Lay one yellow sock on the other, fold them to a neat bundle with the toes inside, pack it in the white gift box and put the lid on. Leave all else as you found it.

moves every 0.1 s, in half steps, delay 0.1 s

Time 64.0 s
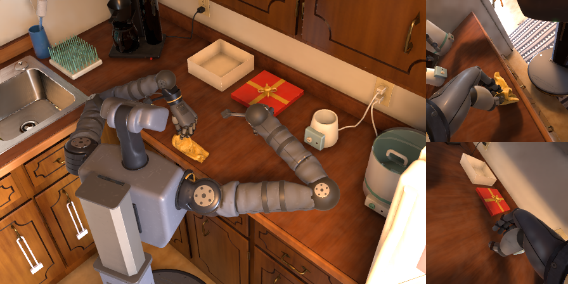C545 R526800570503599515516485597025t515527625i521567626m504567625r487567622l472569610e560774474 L458821584488599508428485568001t515465625i522449626m504449625r487453622l473451609e374805610

L541538472510478510500
L536548476510478510500
L528544481510482510500
L520536485508486506500
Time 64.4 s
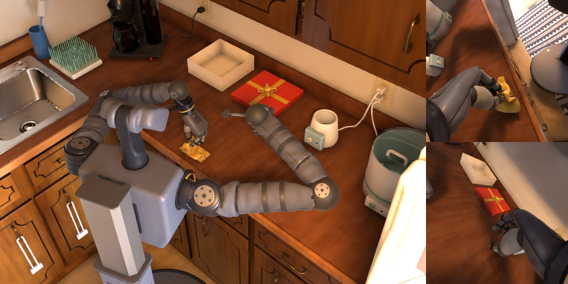C545 R526800570503599515516485597025t515527625i521567626m504567625r487567622l472569610e560774474 L468827579477596514420473554000t515465625i523450626m504449626r487453622l473451609e386803610

L511522491505492503500
L501510496
hold
hold
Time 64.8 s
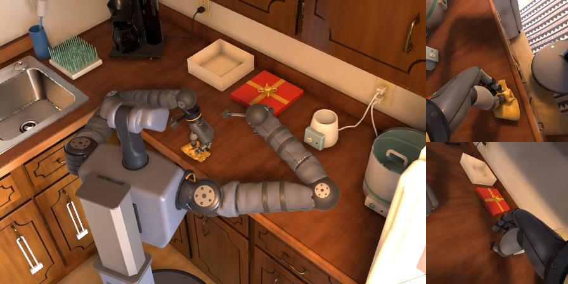C545 R526800570503599515516485597025t515527625i521567626m504567625r487567622l472569610e560774474 L471832577472595516418468547000t515465625i523450626m504449626r487453622l473451609e390803610

L507490493
L516482487501498498500t501488496i498501499m500496500r499491502l497492502
L514480487501482496500t500514502i500479503m499474503r497469504l495472503
L506482495501466491500t500537500i501458501m500456500r499454501l498460499e527478497
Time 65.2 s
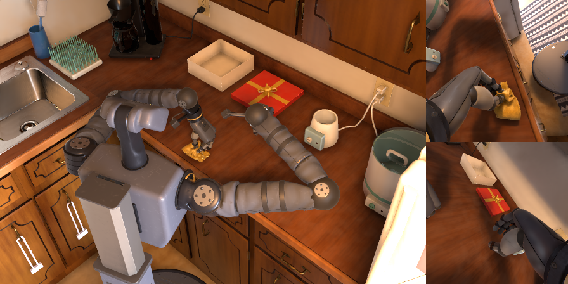C545 R526800570503599515516485598025t515527625i521567626m504567625r487567622l472569610e560774474 L473830575473595516417468546001t515464625i523449626m504448626r487451622l472449610e393801609

L501484498502456490500t500542499i499460499m500465499r500461497l502465495
L496484499504452488500i497476498r503479496l503481495
L496484499504450488500t500511498i498489497m500491498r502491498l503489496
L496484499504450488500t500503500i499495499m500494499r501497499l502494497
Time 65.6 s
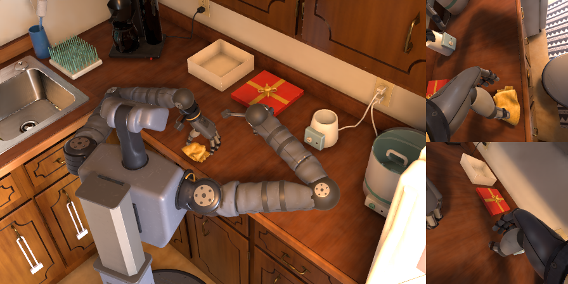C545 R525800570503599515516485598025t515527625i521567626m504567625r487567622l472569610e560774474 L475826575475596510405474518082t515503625i522406627m504406626r486403622l470407608e391798610

L492484502504450488500
L487486505504450488500
L483490507502450487500
L482494509502450487500
